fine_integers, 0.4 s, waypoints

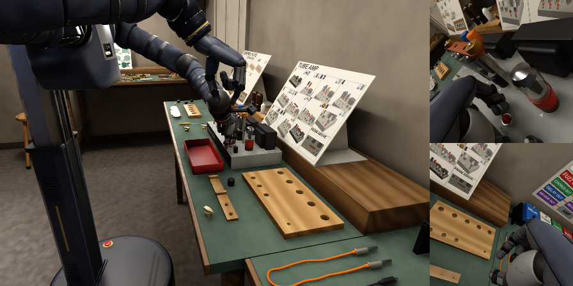R 460 -331 312, 0 0 -100, 100 0 0, 6, tips 15 32 124, 15 62 125, 6 43 74, -10 40 66, -21 39 60. L 512 2 69, 2 9 -100, -33 -94 -10, 34, tips 4 -21 124, 24 -70 126, 6 -69 125, -10 -40 66, -21 -38 58. Base. Camera 402 -915 450, 5 92 -38, 100 -6 0
45979,-33077,31233,22188,22174,2,613,1486,3161,12437,1528,6222,12534,628,4326,7422,-959,4031,6564,-2106,3872,5986,51235,152,6892,-30042,5043,-127,3360,445,-2051,12404,2402,-6967,12618,604,-6855,12488,-958,-4033,6556,-2093,-3846,5833,0,0,0

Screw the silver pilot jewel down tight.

46119,-33075,31149,22199,22187,-6,622,1482,3153,12439,1512,6239,12535,619,4332,7396,-963,4038,6564,-2089,3868,5985,51556,50,6954,-30337,-2082,70,2180,1792,-3087,12466,2386,-6313,12565,604,-6465,12593,-948,-4035,6624,-2090,-3892,5946,0,0,0
